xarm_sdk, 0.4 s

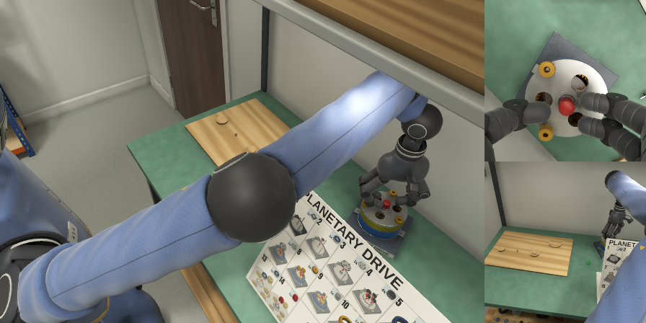R 889 -420 107, 0 0 -100, -80 60 0, 30, tips 0 -27 158, 15 25 160, -15 26 160. Base. Camera 293 -747 844, 34 62 -71, 87 -49 -2
arm.set_servo_cartesian([889.2, -420.3, 106.8, -179.9, 0.0, -127.0])
arm.set_gripper_position(169)
arm.move_thumb(0.0, -27.4, 158.4)
arm.move_index(15.2, 25.4, 160.4)
arm.move_middle(-15.2, 25.6, 160.3)
base.move(0.0, 0.0, 0.0)

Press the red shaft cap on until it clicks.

arm.set_servo_cartesian([888.1, -396.6, 146.4, -179.8, 0.0, -127.0])
arm.set_gripper_position(299)
arm.move_thumb(0.0, -38.4, 163.2)
arm.move_index(15.2, 38.2, 165.3)
arm.move_middle(-15.2, 37.6, 165.2)
base.move(0.1, 0.0, 0.0)
